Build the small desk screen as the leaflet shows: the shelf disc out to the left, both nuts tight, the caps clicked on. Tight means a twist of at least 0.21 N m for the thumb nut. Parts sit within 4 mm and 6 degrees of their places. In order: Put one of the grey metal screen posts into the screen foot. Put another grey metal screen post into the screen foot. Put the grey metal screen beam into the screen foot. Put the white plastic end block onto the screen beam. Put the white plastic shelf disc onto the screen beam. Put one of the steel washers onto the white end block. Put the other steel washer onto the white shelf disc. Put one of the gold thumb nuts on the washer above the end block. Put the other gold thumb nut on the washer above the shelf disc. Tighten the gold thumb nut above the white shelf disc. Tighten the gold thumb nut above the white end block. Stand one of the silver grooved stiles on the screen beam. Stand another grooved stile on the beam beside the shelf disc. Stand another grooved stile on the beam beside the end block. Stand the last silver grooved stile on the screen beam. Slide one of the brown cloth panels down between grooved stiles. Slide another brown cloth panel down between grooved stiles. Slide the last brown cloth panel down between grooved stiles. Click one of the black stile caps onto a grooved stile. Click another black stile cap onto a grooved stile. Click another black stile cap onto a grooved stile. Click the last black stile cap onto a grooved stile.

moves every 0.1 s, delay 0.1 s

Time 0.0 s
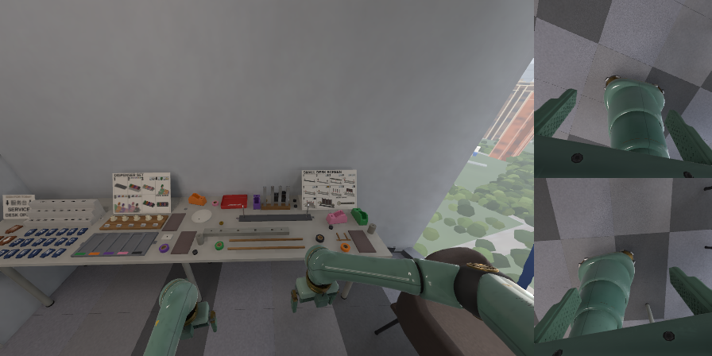C531 R536660322500600501598500518110e600586294 L443679311500600500598500518110e446620238 E489531

hold
L499499501
L496496504501502500500
L491491511504505501500e488500504
L485485518506508502500e478499506
L479479525508512502500e470497510
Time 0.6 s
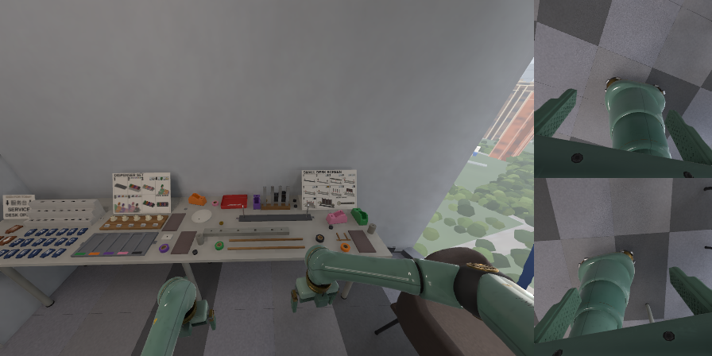C531 R536661323500600501598500518110e600586294 L441678313500600502599500515110e444620239 E489531

L475472529509516503500e463494512
L472466531510519504500e456491513
L470461530510521505500e450487514
L469457527509524505500e445481514
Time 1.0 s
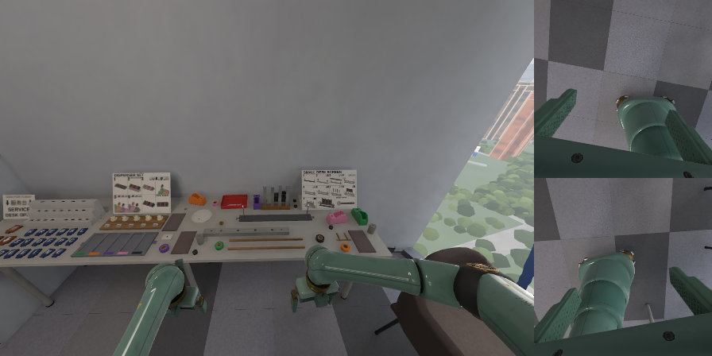C531 R536661323500600501598500518110e600586294 L431667324497599515600504494110e429618244 E489531

R500499499 L467455522507526507500e441474513
L466454514505527508500e439467510
L465456506502527508500e439461506
L463458496499527508500e440456501
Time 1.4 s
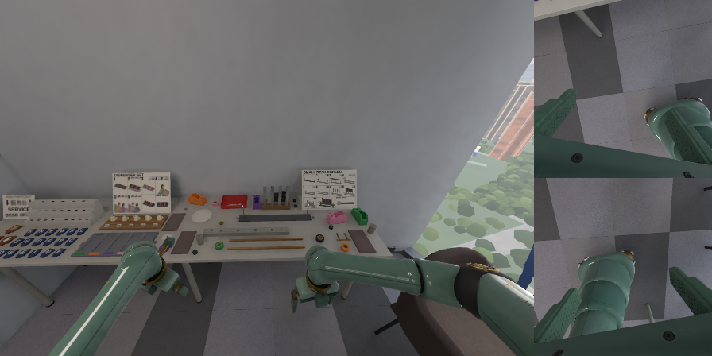C531 R536661322500600501598500518110e600586294 L418648334495596527590516460110e405608249 E489531

L461461487496526508500e443451495
L460464477494523507500e448448489
L460467469492520506500e453446483
L462471462490517504500e460447478
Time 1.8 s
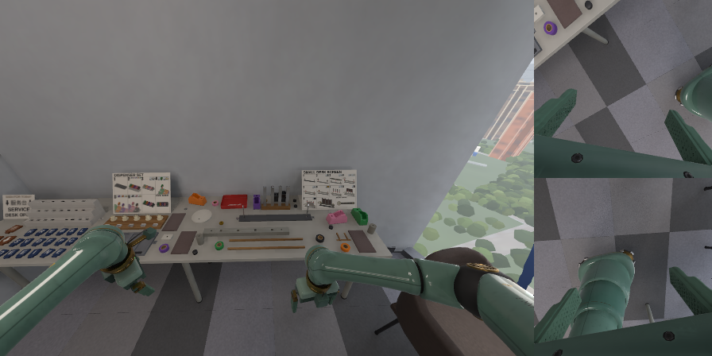C531 R536661322500600501598500518110e600586294 L403632329493596526567524430110e382589247 E489531

L464474458489514502500e467449474
L467476456489511500500e474453471
L472479455489508499500e480458470
L477482457490506497500e486464472
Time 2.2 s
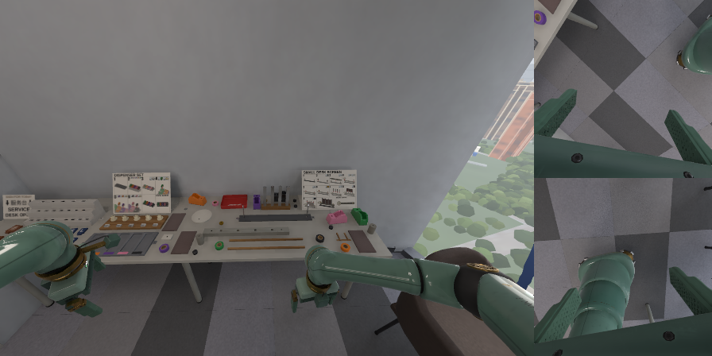C531 R536661322500600501598500518110e600586294 L388621313493599514550516415110e368568237 E489531

L482485461492504496500e490470472
L487487467494502496500e494478476
L491490473495501497500e496483480
L495493482496501498500
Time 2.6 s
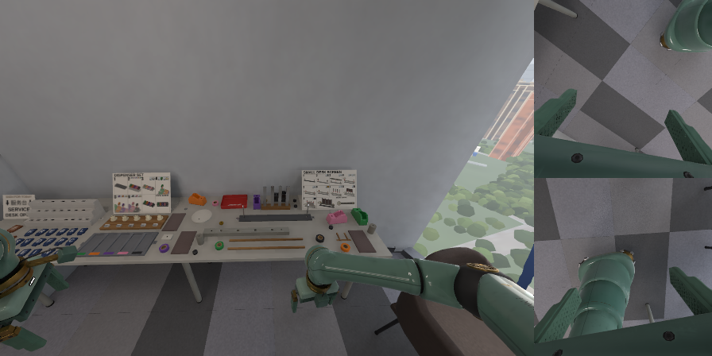C531 R536661322500600501598500518110e600586294 L380615298497600504544505411110e363555225 E489531

L498496490
L499499496499500499500
hold
hold
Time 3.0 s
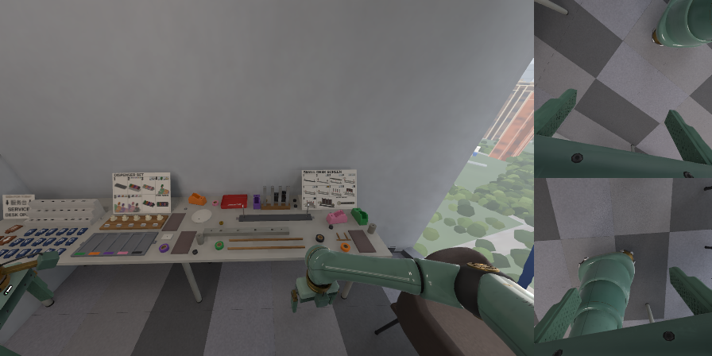C531 R536660322500600501598500518110e600586294 L378612292500600500544500410110e362551221 E489531

hold
R514495504500495500500 L501499500
R529489508500490500500
R542483512500486500500
